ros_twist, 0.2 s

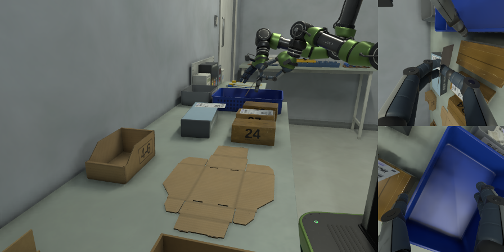R 523 -235 132, 37 1 -93, 39 -91 15, 126, tips 0 -76 145, 12 74 146, -12 74 146. L 481 -92 195, 81 -17 -56, -55 11 -83, 0, tips 0 5 144, 12 -6 147, -12 -7 146. Base. Camera 639 1218 374, 12 -94 -30, -99 -13 -1

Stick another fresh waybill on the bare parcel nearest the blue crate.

right_twist: {linear: {x: 0.000, y: 0.000, z: 0.000}, angular: {x: 0.00, y: 0.00, z: 0.00}}
right_gripper: {position: 0.126}
right_thumb: {thumb_x: 0.000, thumb_y: 0.000, thumb_z: 0.000}
right_index: {index_x: 0.000, index_y: 0.000, index_z: 0.000}
right_middle: {middle_x: 0.000, middle_y: 0.000, middle_z: 0.000}
left_twist: {linear: {x: -0.004, y: -0.003, z: -0.001}, angular: {x: 0.00, y: 0.00, z: -0.02}}
left_gripper: {position: 0.000}
left_thumb: {thumb_x: 0.000, thumb_y: 0.005, thumb_z: 0.007}
left_index: {index_x: 0.000, index_y: 0.000, index_z: 0.000}
left_middle: {middle_x: 0.000, middle_y: 0.000, middle_z: 0.000}
cmd_vel: {linear: {x: 0.000, y: 0.000}, angular: {z: 0.00}}
